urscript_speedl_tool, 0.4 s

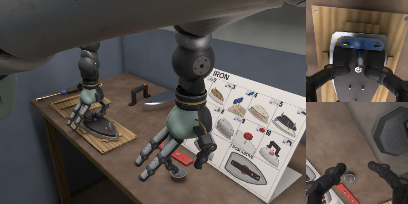R 71 362 445, 0 100 0, -97 0 -26, 36, tips 0 -28 145, 23 102 130, 0 26 146, -23 102 129. L -243 510 915, -3 100 4, 75 0 66, 19, tips 0 20 129, 23 -98 133, 0 -17 130, -23 -99 132. Base. Camera 550, 0 43 90, 100 1 0

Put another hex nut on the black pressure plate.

speedl(in_tool([0.000, 0.000, 0.000, 0.00, 0.00, 0.00]), a=5) # right
rq_move(181) # right
set_thumb([0.000, 0.000, 0.000]) # right
set_index([0.000, 0.000, 0.000]) # right
set_middle([0.000, 0.000, 0.000]) # right
set_ring([0.000, 0.000, 0.000]) # right
speedl(in_tool([0.005, 0.000, -0.053, 0.00, -0.02, 0.00]), a=5) # left
rq_move(215) # left
set_thumb([0.000, 0.000, 0.000]) # left
set_index([0.000, -0.003, -0.003]) # left
set_middle([0.000, 0.000, 0.000]) # left
set_ring([0.000, -0.002, -0.001]) # left
set_base([0.000, 0.000, 0.000])
